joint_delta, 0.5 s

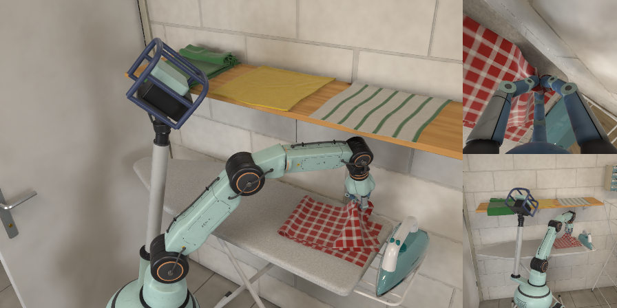R joints -4 25 57 12 72 34, 636 91 955, 21 23 -95, 83 -56 5, 5, tips 0 -10 147, 7 6 148, -11 5 146. Torso joints 72. Camera 116 -1027 1866, 7 86 -50, 99 -12 -7

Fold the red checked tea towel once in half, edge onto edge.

R481345745648366433541t500534475i461476458m538479465
